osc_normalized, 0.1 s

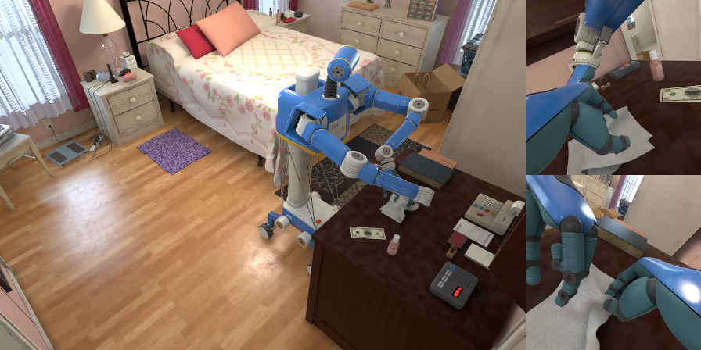R 631 -63 880, -30 0 -96, -3 100 1, 0, tips 14 41 122, 21 55 124, 4 57 124. L 550 -105 903, 18 -37 -91, -96 12 -24, 23, tips 15 -20 124, 15 -73 126, 6 -43 74. Base. Camera 1011 -1387 2121, -55 51 -66, 69 72 -2

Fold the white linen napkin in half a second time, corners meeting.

[0.000, 0.002, 0.000, 0.000, 0.000, 0.000, 1.00, 0.000, 0.000, 0.000, 0.000, 0.000, 0.000, 0.000, 0.000, 0.000, -0.015, 0.027, 0.011, 0.024, -0.033, -0.103, 0.53, 0.000, 0.000, 0.000, 0.000, 0.000, 0.000, 0.000, 0.000, 0.000, 0.000, 0.000, 0.000]
